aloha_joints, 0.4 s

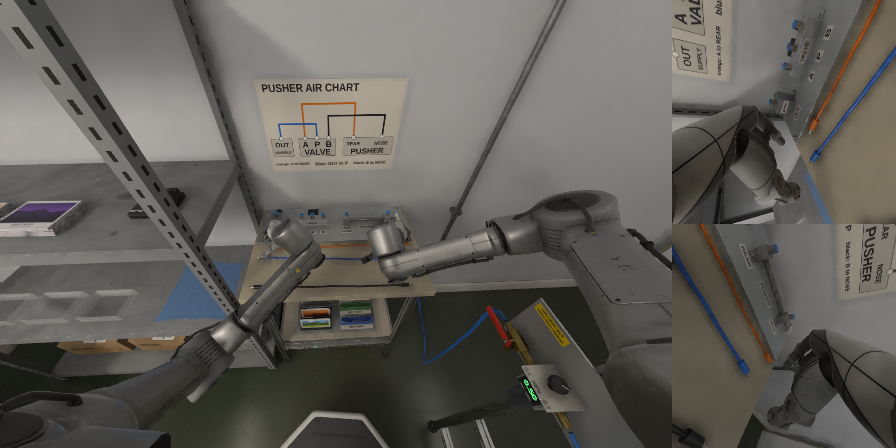R joints 72 42 -103 110 27 -95 81, 632 -206 89, 5 -64 -77, 100 8 -1, 42, tips 12 10 134, 16 91 136, 7 47 80, -11 43 71. L joints 23 14 -31 100 -28 -101 18, 613 263 89, -6 64 -76, -100 -9 0, 41, tips 12 -11 134, 17 -90 136, 6 -47 80, -11 -43 72. Torso joints 819. Base. Head 3 44. Camera 138 4 671, 72 4 -70, 5 -100 0
[0.405, 0.236, -0.549, 1.739, -0.496, -1.755, 0.319, 0.40, 0.012, -0.011, 0.134, 0.017, -0.090, 0.136, 0.006, -0.047, 0.080, -0.011, -0.043, 0.072, 1.258, 0.731, -1.799, 1.922, 0.473, -1.666, 1.411, 0.41, 0.012, 0.010, 0.134, 0.016, 0.091, 0.136, 0.007, 0.047, 0.080, -0.011, 0.043, 0.071, 0.819, 0.000, 0.000, 0.000, 0.054, 0.769]

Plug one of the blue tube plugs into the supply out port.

[0.379, 0.258, -0.544, 1.662, -0.478, -1.640, 0.363, 0.21, 0.014, -0.025, 0.134, 0.016, -0.078, 0.135, 0.006, -0.047, 0.080, -0.011, -0.043, 0.072, 1.226, 0.655, -1.815, 1.807, 0.468, -1.637, 1.433, 0.21, 0.014, 0.025, 0.134, 0.016, 0.078, 0.135, 0.006, 0.047, 0.080, -0.011, 0.043, 0.071, 0.821, 0.000, 0.000, 0.000, 0.053, 0.768]
